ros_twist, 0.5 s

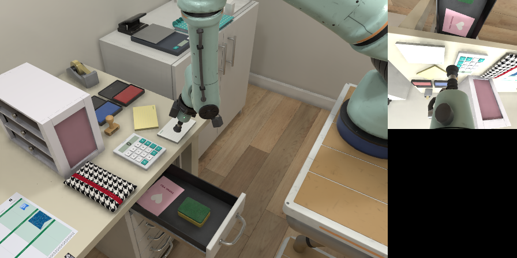R 740 48 823, 34 11 -93, -40 91 -4, 40. Camera 321 601 1458, 40 -62 -68, -84 -54 0

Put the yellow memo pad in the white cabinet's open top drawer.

twist: {linear: {x: 0.211, y: -0.095, z: -0.020}, angular: {x: -0.11, y: 0.27, z: 0.43}}
gripper: {position: 0.040}
